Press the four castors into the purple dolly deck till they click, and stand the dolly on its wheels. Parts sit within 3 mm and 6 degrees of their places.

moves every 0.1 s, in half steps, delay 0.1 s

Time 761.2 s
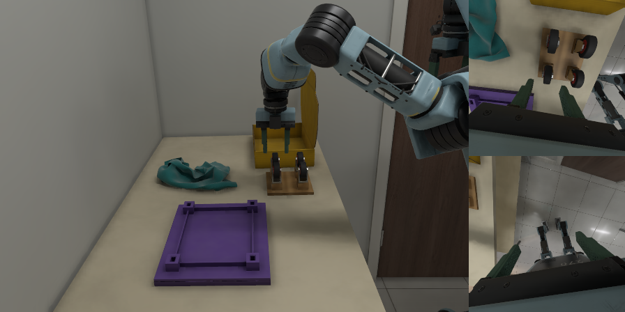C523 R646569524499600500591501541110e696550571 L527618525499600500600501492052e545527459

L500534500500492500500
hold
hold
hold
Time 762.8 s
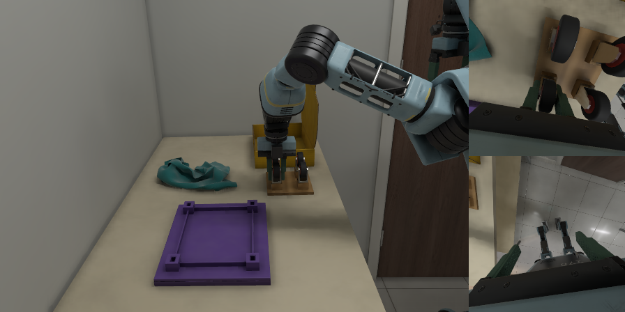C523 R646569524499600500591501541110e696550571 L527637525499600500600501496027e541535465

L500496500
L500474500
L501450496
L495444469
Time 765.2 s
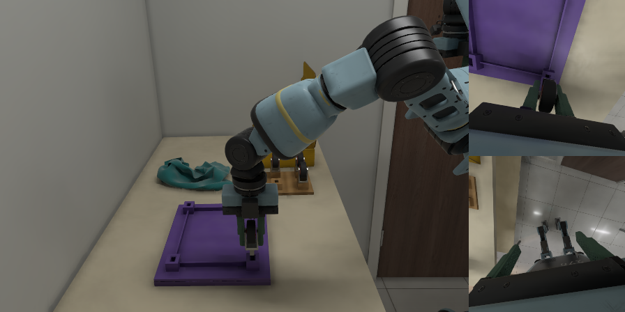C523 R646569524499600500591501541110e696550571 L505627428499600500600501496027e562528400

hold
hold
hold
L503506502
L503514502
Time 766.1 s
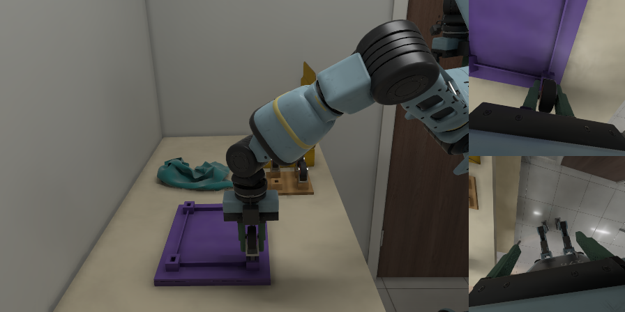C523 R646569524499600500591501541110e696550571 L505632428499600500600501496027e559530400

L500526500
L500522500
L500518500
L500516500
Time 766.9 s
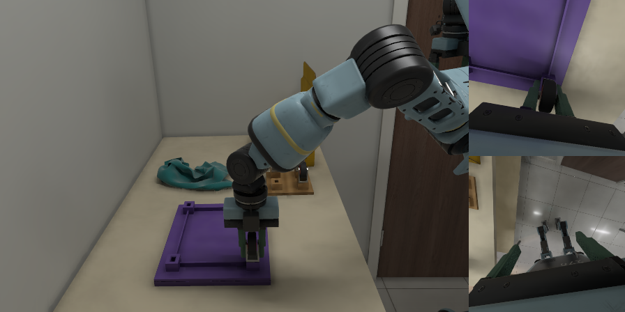C523 R646570524499600500591501541110e696550571 L505634428499600500600501496027e558531401

hold
L500498500
hold
hold
hold
L500500500
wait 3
L500500500500500500525
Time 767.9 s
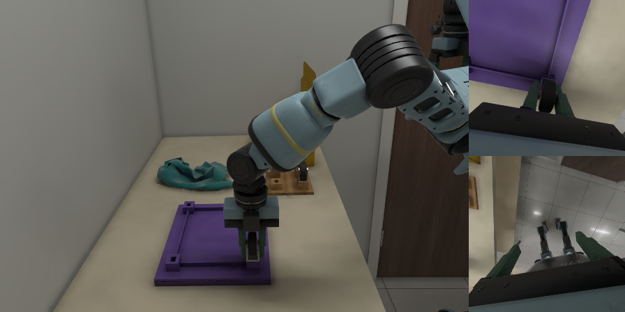C523 R646569524499600500591501541110e696550571 L505634428499600500600501496027e558531401

hold
hold
hold
L500490500
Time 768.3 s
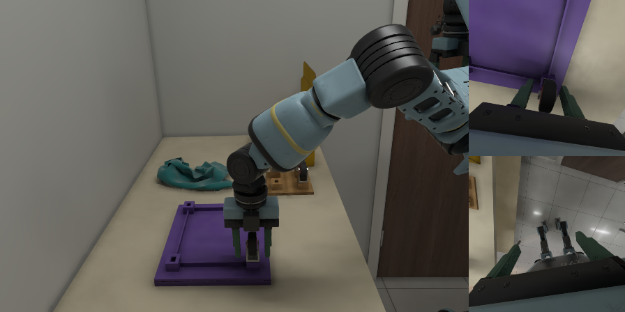C523 R646569524499600500591501541110e696550571 L505634428499600500600501496052e558531401

L500452500
L504420508
L514422535
L527444565
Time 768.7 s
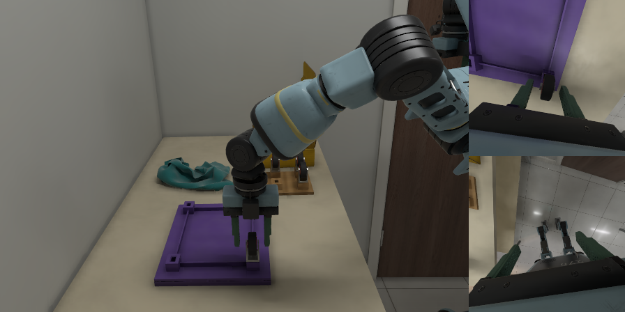C523 R646569524499600500591501541110e696550571 L506622430498600500600502496052e564524401

L536468582
L539480589
L541486593
L542490594
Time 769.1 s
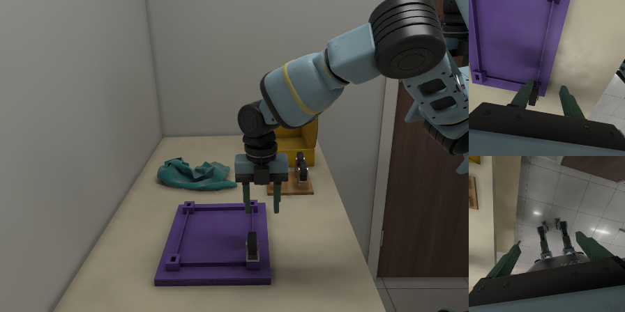C523 R646569524499600500591501541110e696550571 L513616446499600500600501496052e564520405

L542494594
L541496593501500498500
L540498594
L539500591
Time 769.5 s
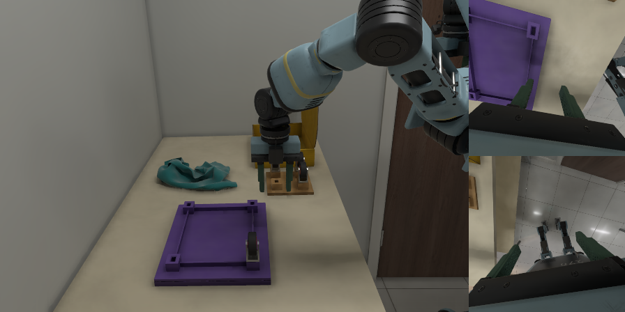C523 R646569524499600500591501541110e696550571 L522614467499600499600501496052e560517415

L541502593
L540502594
L541504595e469512559
L540506594e469520559
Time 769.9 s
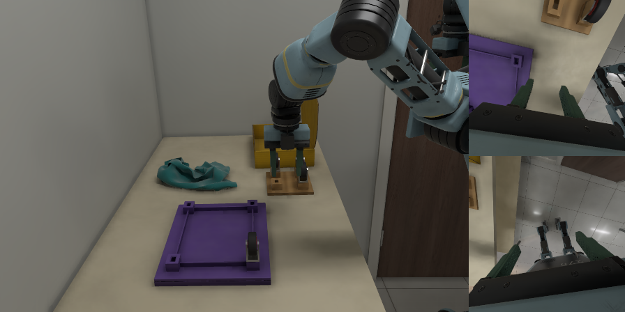C523 R646569524499600500591501541110e696550571 L531614487499600499600501496052e555516428

L538506593
L538508593e478514576
L540512594e477522575
L539522589e478528573
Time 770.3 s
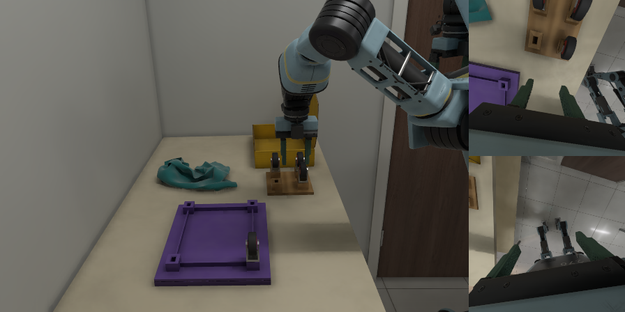C523 R646569524499600500591501541110e696550571 L540616508499600499600501496052e549519444

L531528568e482530561
L521528546e482532541
L509518522e488522519
hold
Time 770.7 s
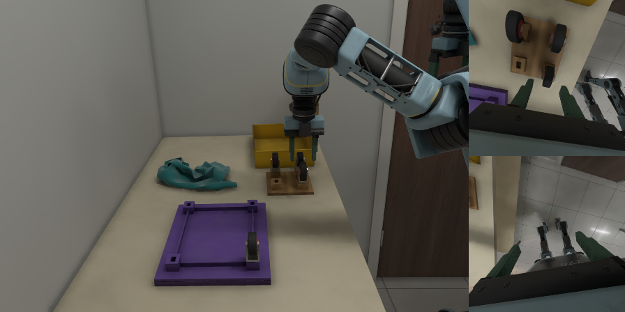C523 R646569524499600500591501541110e696550571 L548622524499600499600501496052e545527459

hold
hold
L498532499
L498562499500500500493
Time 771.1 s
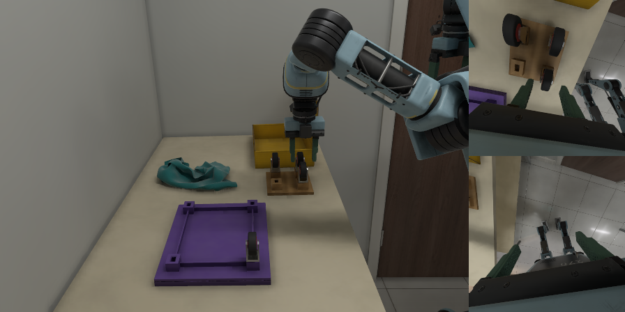C523 R646569524499600500591501541110e696550571 L548622524499600500600501496052e544527458

L499570502
L499558502
L500534500
hold
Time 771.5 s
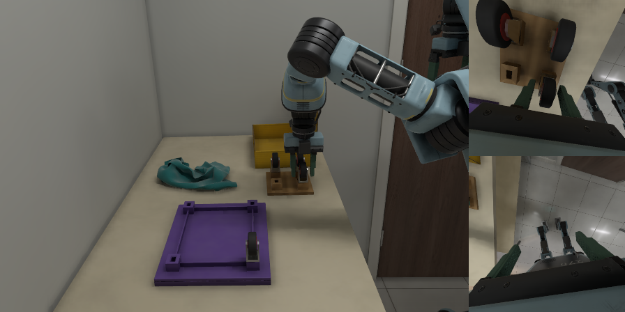C523 R646569524499600500591501541110e696550571 L547636524499600500600501496045e543532465

L500500500
L500500500500500500460
L500500500500500500460
L500500500500502500463
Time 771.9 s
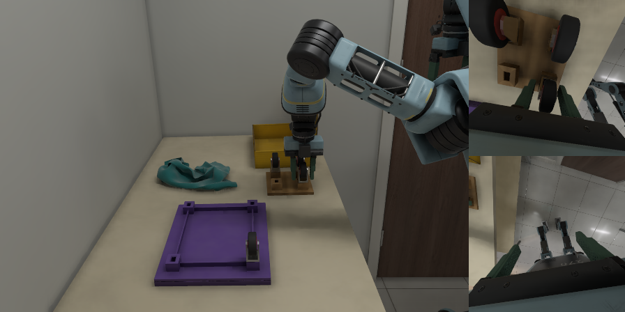C523 R646569524499600500591501541110e696550571 L547637524499600500600501496030e543532465

hold
L500496500
L500474500
L497450498
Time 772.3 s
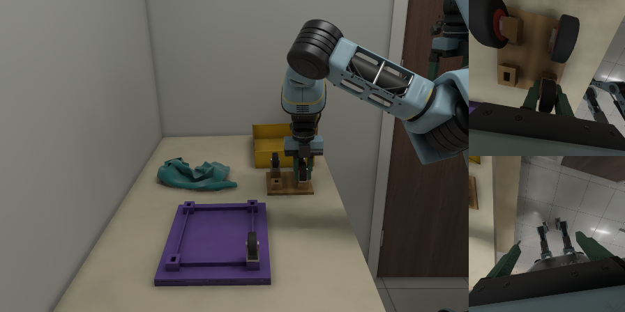C523 R646569524499600500591501541110e696550571 L547637524499600500600501495027e543532465

L481446478
L461458456
L444472438500498500500
L434484428
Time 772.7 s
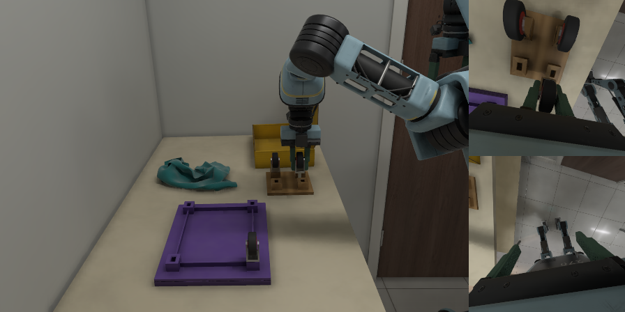C523 R646569524499600500591501541110e696550572 L541626518499600500600501495027e541531449

L432492424
L430496423
L430498423
L432498424e507512440
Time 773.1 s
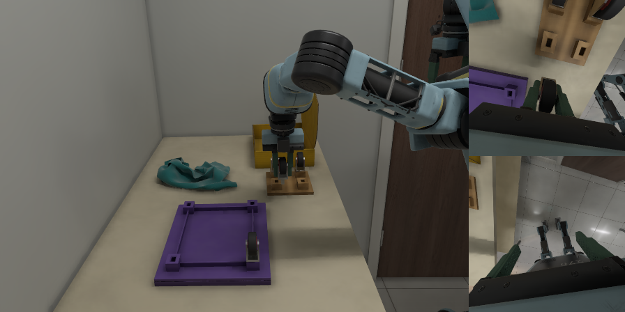C523 R646569524499600500591501541110e696550572 L528624503499600501600501496027e540535434

L430498426e511504451
L429496425e514500458
L430498423
L430498423
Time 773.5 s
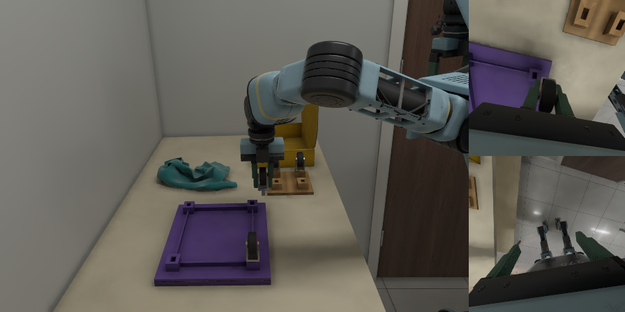C523 R646570524499600500591501541110e696550572 L513624487499600500600501496027e542538422

L430500423
L430498423
L430498423
L429500425
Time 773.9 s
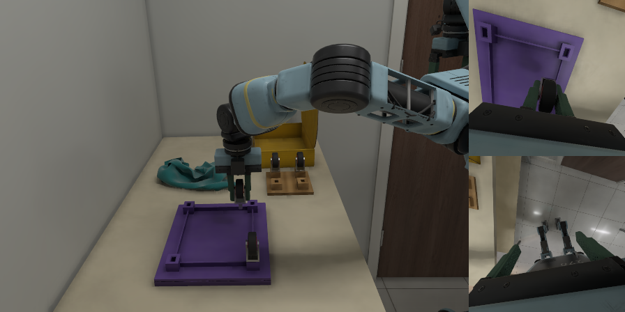C523 R646569524499600500591501541110e696550572 L495623468499600500600501496027e544539415

L432502427
L430504426
L429504425
L430502426
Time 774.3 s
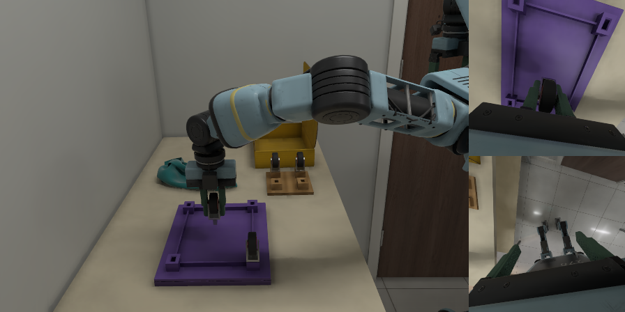C523 R646569524499600500591501541110e696550572 L480624451499600500600501496027e542545414

L432504424
L434508428
L444510441
L456512455
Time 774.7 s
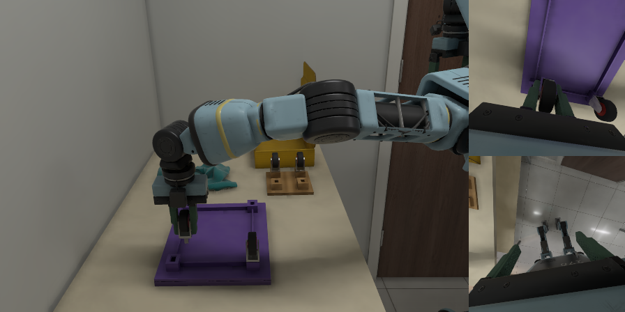C523 R646569524499600500591501541110e696550572 L467625437499600501600501496027e539554416

L478508476
L494504491
hold
hold
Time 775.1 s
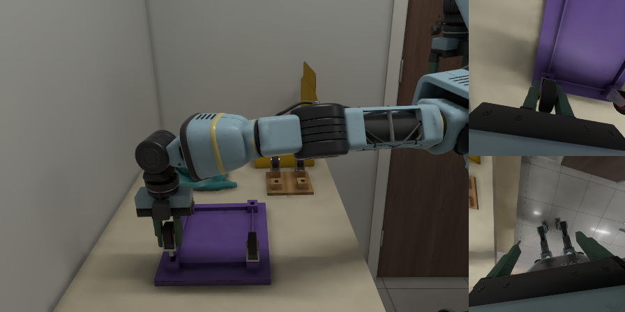C523 R646569524499600500591501541110e696550572 L461627430499600500600501496027e536562419

L500508503
L502514501500498500500
L502518501
L500518500
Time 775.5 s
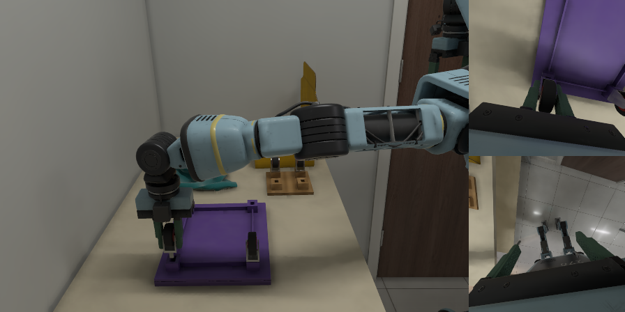C523 R646569524499600500591501541110e696550571 L461629430499600500600501497027e536563419

L500522500
L500528503
L500538503
L499530502
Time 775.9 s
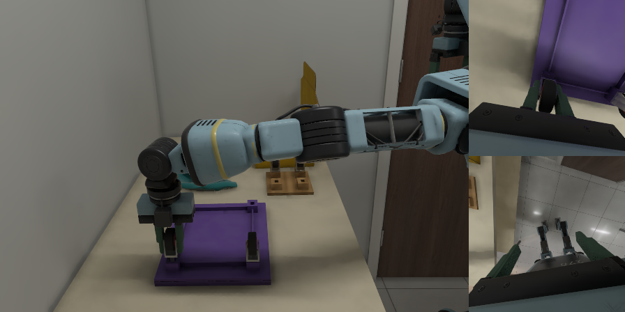C523 R646569524499600500591501541110e696550571 L461632430499600500600501497027e536564419

L500518503
L500516503
L500506503
L500496503
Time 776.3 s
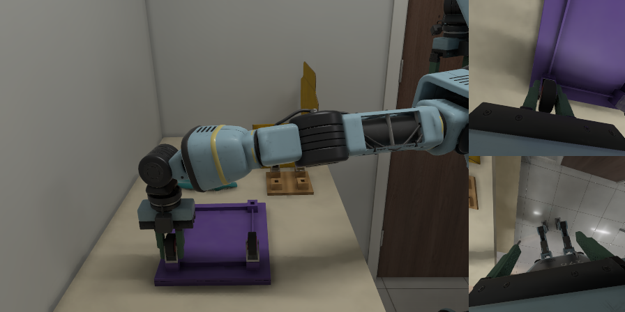C523 R646569524499600500591501541110e696550571 L461634430499600500600501497027e536566419

L500494503
hold
hold
L500498500500500500500
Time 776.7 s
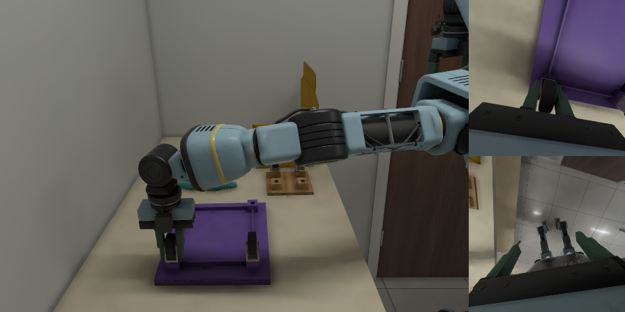C523 R646569524499600500591501541110e696550571 L461634430499600500600501497027e536565419

hold
hold
hold
L500498500500500500525
hold
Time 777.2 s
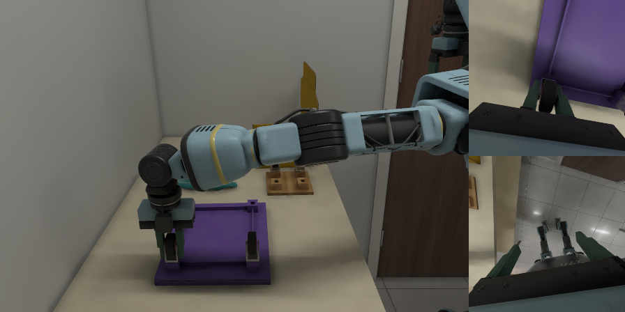C523 R646569524499600500591501541110e696550571 L461634430499600500600501497030e536565419

hold
hold
L501500498
L503466500
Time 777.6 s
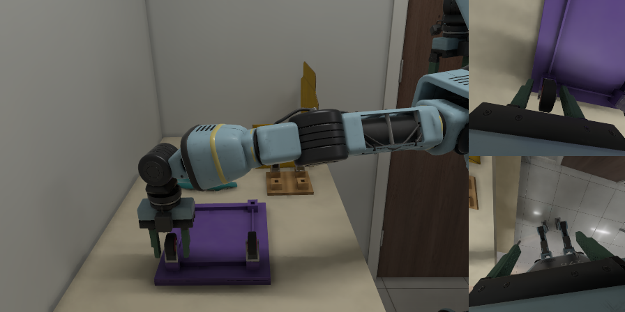C523 R646569524499600500591501541110e696550571 L461634430499600500600501497052e536565419

L502424504
L517416525504500501500
L539434554508500499500
L556458572511500498500
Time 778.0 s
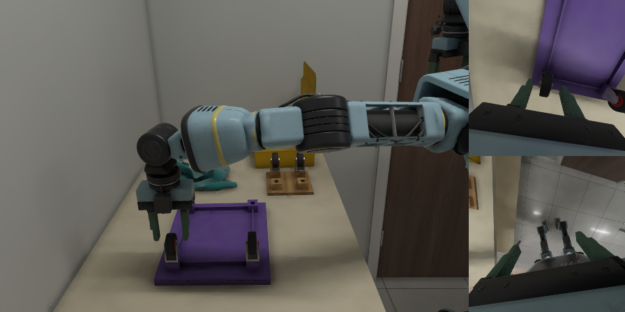C523 R646569524499600500591501541110e696550571 L463622433498600501600502497052e538556417

L562476581513500500500
L566484586514500498500
L564488588514500498500
L563490587513500500500
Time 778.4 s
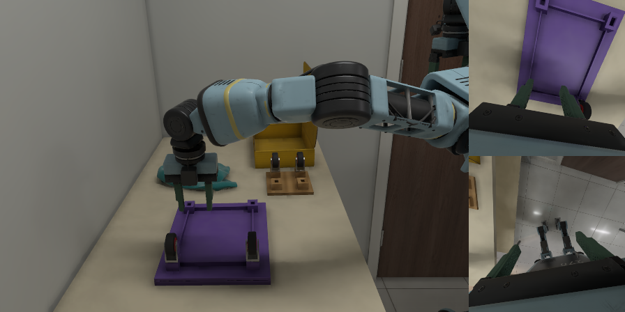C523 R646569524499600500591501541110e696550571 L478614452499599511600501497052e545542412

L564492588513500500500
L564494588513500500500e506490495
L563496587511502498500
L563498589511502498500
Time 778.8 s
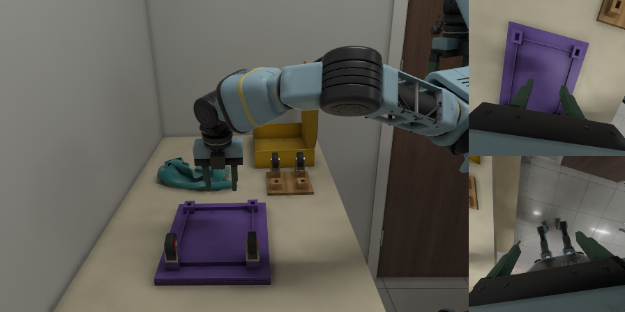C523 R646569524499600500591501541110e696550571 L490613469499598519600502497052e547538411

L563500589511500498500
L565498591513500500500
L566500589513500500500
L564502588511500498500
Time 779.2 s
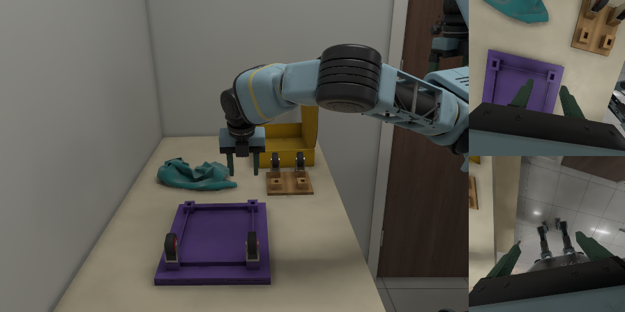C523 R646569524499600500591501541110e696550571 L506612491499596528600502497052e546537414

L563502587511500498500
L563502587513500500500
L564502585513500500500
L562504584511502498500
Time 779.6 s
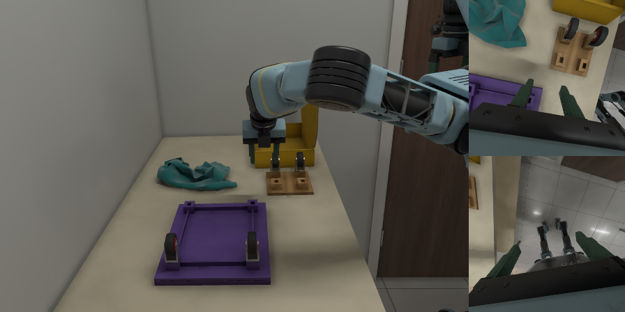C523 R646569524499600500591501541110e696550571 L519613508500594535600501497052e543539419

L563504587513502500500e487492555
L560506587513500500500
L562506588513500500500
L563512587514500501500
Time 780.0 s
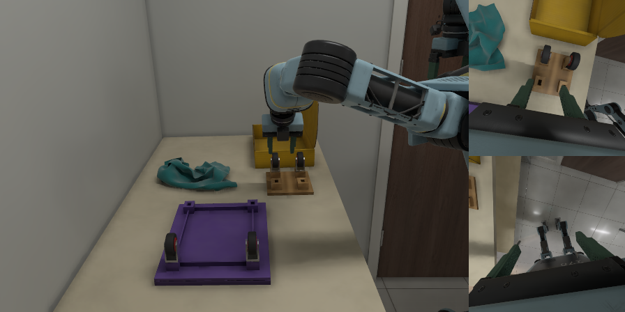C523 R646569524499600500591501541110e696550571 L533614527501590543600501496052e540537432

L563518587516500499500
L552524571513500500500
L537530550508500499500
L521520528506502499500
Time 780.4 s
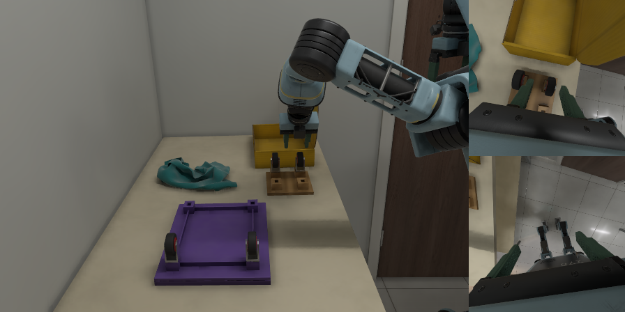C523 R646569524499600500591501541110e696550571 L546618545501586551600501497052e542530451

L506508509
hold
hold
L498532499
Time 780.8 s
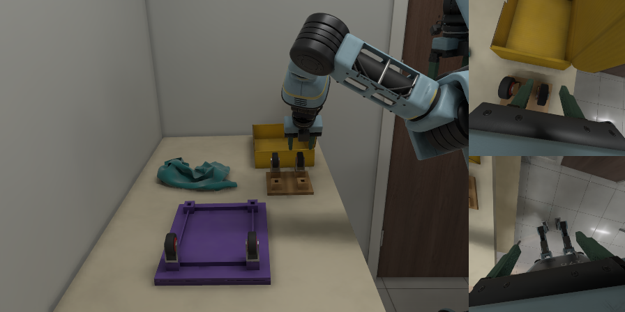C523 R646569524499600500591501541110e696550571 L549621548502585553600500496052e543529457

L496562499500500500493e492522531
L497570500e480546520
L498560499e479548512
L498534496
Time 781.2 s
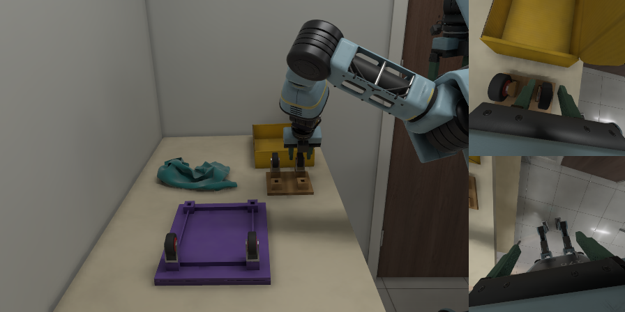C523 R646570524499600500591501541110e696550572 L549631548502585553600500496045e541534462

hold
L500502500
L500502500499500502460
L500500500500500500460
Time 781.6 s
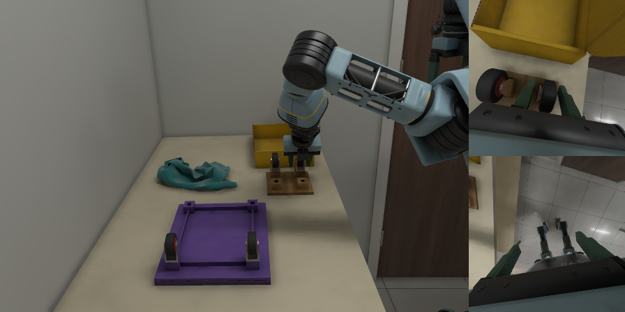C523 R646569524499600500591501541110e696550571 L548636548502585553600501496045e539537462

L500498500500500500463
L500500500
L500496500
L500472500
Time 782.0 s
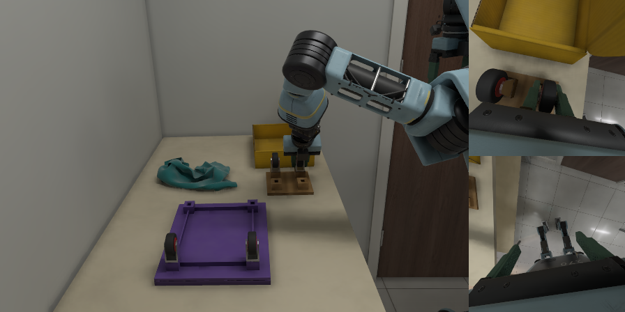C523 R646569524499600500591501541110e696550571 L548636548501585553600501496027e539537462

L497448498
L484444478
L466454455500498500500
L452470434
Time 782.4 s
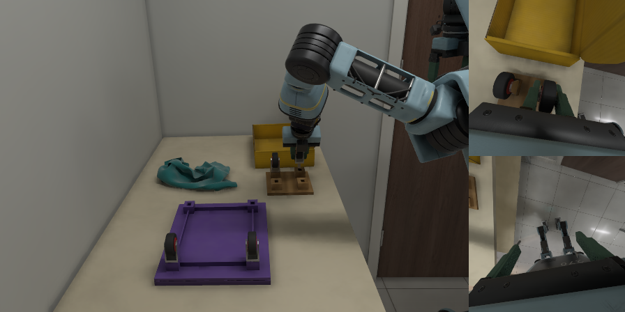C523 R646569524499600500591501541110e696550571 L547627546501585553600501496027e540534456

L444484424
L442494420e496540398
L442496420e511508421
L440498420e520494433
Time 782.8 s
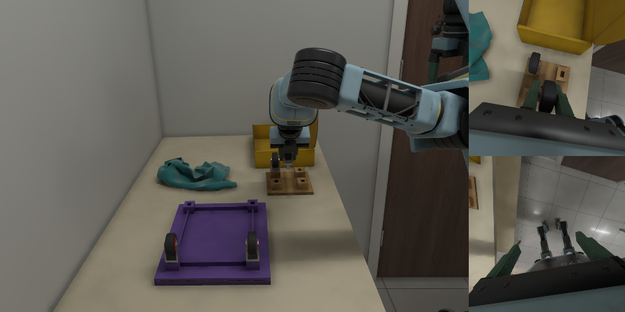C523 R646569524499600500591501541110e696550572 L534623528501585553600501497027e539542428

L439500417e522500434
L438502416e521506438
L436502415
L436506415
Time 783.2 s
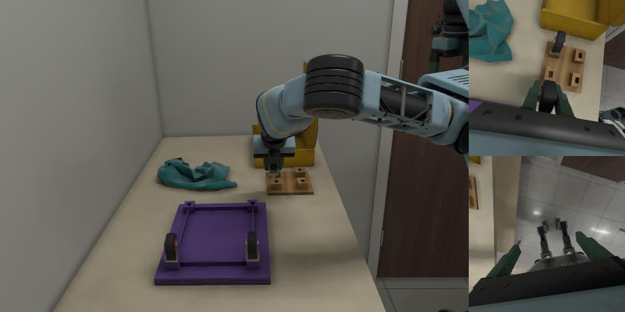C523 R646569524499600500591501541110e696550572 L522622512501585553600501497027e542542417

L440508420
L451512436
L463514453
L481510476
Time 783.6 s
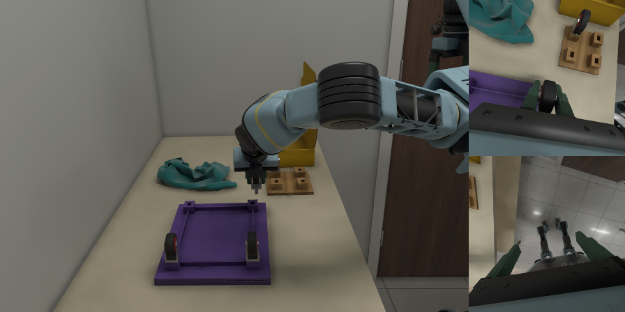C523 R646569524499600500591501541110e696550572 L509625494501585553600501497027e546545407

hold
hold
hold
L501506498
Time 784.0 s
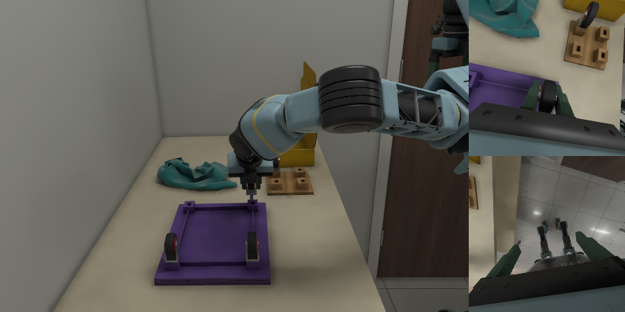C523 R646569524499600500591501541110e696550572 L507626493501585553600501497027e546545407

L504514498
L504518501
L502520501
L500522500
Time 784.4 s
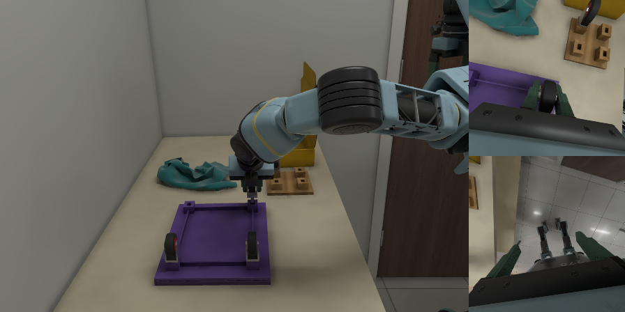C523 R646569524499600500591501541110e696550572 L508628492501585553600501497027e546546407

L500524500
L500524500
L500520500
L500512500
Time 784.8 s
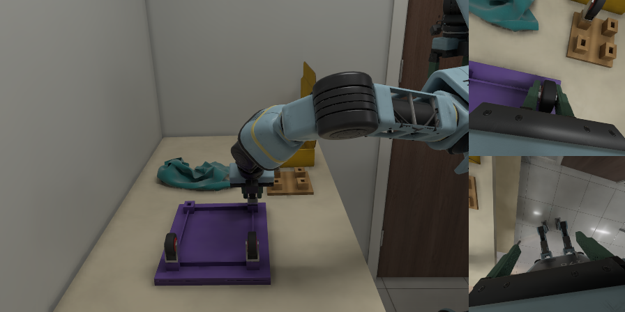C523 R646569524499600500591501541110e696550572 L508633493501585553600501497027e544548408

L498508499
L498500499
L498492499
L500490500
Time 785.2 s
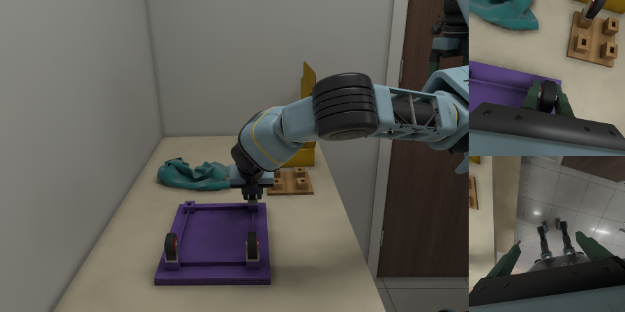C523 R646570524499600500591501541110e696550572 L508634493501585553600501497027e544548408

hold
hold
hold
L500500500500500500500
